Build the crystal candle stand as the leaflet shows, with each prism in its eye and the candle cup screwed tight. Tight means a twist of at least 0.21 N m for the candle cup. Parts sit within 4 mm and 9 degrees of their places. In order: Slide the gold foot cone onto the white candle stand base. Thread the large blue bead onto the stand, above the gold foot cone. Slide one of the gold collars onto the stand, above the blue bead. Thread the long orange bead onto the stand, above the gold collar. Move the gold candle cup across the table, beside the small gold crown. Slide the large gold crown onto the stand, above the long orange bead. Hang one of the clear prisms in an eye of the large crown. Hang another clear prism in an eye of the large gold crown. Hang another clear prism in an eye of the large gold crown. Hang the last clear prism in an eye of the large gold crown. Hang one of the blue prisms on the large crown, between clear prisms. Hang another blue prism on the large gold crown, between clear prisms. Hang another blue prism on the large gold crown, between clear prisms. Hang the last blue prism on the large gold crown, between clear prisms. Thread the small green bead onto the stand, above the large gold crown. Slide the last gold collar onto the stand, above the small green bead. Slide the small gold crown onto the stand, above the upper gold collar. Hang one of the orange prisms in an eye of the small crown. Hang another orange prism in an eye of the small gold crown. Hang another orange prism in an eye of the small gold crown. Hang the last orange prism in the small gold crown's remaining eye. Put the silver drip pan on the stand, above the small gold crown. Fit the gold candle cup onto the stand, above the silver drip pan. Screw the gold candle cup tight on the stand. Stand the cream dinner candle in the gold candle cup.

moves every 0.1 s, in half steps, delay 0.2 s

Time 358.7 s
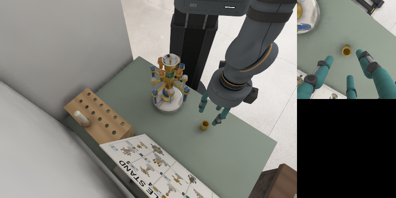C559 R548644315500600501581500559058e553517335

R500532500
R500514500
hold
hold
R497508499
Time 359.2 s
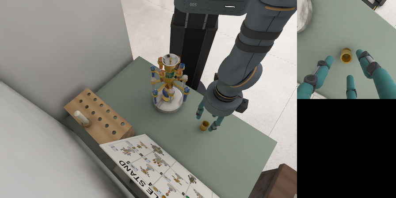C559 R548654315500600500581500558058e552524332

R497520499
R499530498
R500534500
R501534502
R501530502
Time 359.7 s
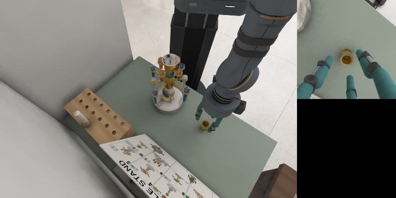C559 R548659314500600500581500558058e552529329

R500524500
R499522498
R500518500
R500514500
hold
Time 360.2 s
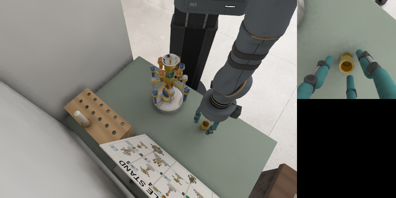C559 R548666315500600500581500558058e551535327

R500502500
hold
R500500500500500500471
hold
hold
